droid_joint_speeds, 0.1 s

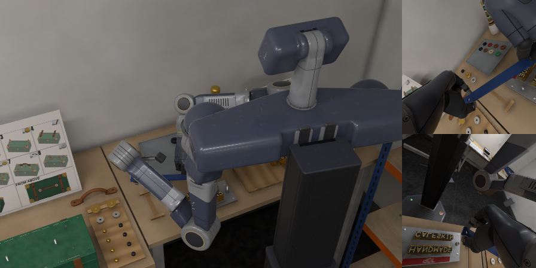R joints -28 72 -81 44 108 -89 -101, 302 203 973, 0 0 -100, -99 17 0, 8, tips 15 30 124, 15 62 125, 7 45 63, -10 43 56, -22 41 51. L joints 106 7 -54 117 38 -98 -47, 334 380 973, 0 0 -100, -99 17 0, 8, tips 15 -31 124, 15 -62 125, 6 -45 62, -10 -43 56, -22 -42 50. Torso joints 685. Base. Camera -804 438 2147, 73 -17 -66, -23 -97 0

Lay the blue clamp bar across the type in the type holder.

[-0.01, 0.12, 0.00, -0.05, -0.05, -0.51, -0.62, 1.00, 0.000, 0.000, 0.000, 0.000, 0.000, 0.000, 0.000, 0.000, 0.000, 0.000, 0.000, 0.000, 0.000, 0.000, 0.000, 0.17, -0.84, 0.20, 0.71, -0.72, -0.20, 0.04, 1.00, 0.000, 0.000, 0.000, 0.000, 0.000, 0.000, 0.000, 0.000, 0.000, 0.000, 0.000, 0.000, 0.000, 0.000, 0.000, 0.001, 0.000, 0.000, 0.00]
